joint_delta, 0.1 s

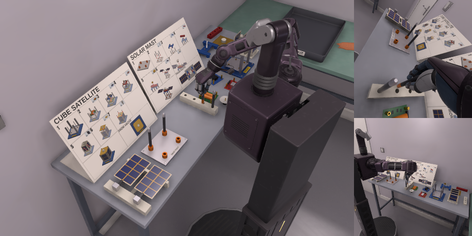R joints 98 60 -123 109 113 -34 -46, 434 -168 112, 0 0 -100, 26 97 0, 5, tips 13 30 105, 20 48 105, 6 47 106, -8 34 51, -17 34 46. Torso joints 736. Base. Camera -336 673 1099, 52 -46 -71, -66 -75 0

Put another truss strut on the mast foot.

R546457475573405533667495t501508498i499496499m500495498r500501498l500500498
